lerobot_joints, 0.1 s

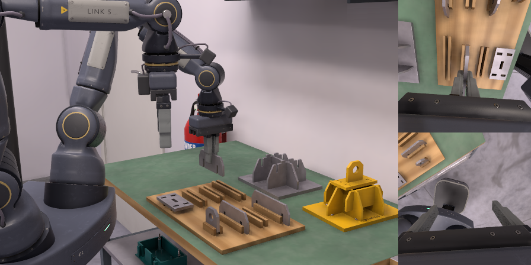R joints -36 13 -5 92 -16 86 14, 383 -100 307, 0 0 -100, 34 -94 0, 110. L joints 12 11 -2 113 -24 53 -45, 375 326 126, 0 0 -100, -71 -71 0, 6. Torso joints 528. Base. Camera 704 -1080 575, -24 94 -25, 97 24 -2
{"right_j1.pos": -35.6, "right_j2.pos": 13.0, "right_j3.pos": -4.8, "right_j4.pos": 91.9, "right_j5.pos": -16.1, "right_j6.pos": 85.9, "right_j7.pos": 13.6, "right_grip.pos": 100, "left_j1.pos": 11.9, "left_j2.pos": 11.0, "left_j3.pos": -1.8, "left_j4.pos": 113.3, "left_j5.pos": -24.1, "left_j6.pos": 53.2, "left_j7.pos": -44.5, "left_grip.pos": 5, "t1.pos": 527.8, "forward.pos": 0.0, "left.pos": 0.0, "turn_left.pos": 0.0}

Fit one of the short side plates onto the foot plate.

{"right_j1.pos": -35.6, "right_j2.pos": 13.1, "right_j3.pos": -4.8, "right_j4.pos": 91.9, "right_j5.pos": -16.1, "right_j6.pos": 85.8, "right_j7.pos": 13.6, "right_grip.pos": 100, "left_j1.pos": 12.0, "left_j2.pos": 10.3, "left_j3.pos": -1.6, "left_j4.pos": 109.0, "left_j5.pos": -22.8, "left_j6.pos": 57.9, "left_j7.pos": -46.8, "left_grip.pos": 0, "t1.pos": 527.8, "forward.pos": 0.0, "left.pos": 0.0, "turn_left.pos": 0.0}
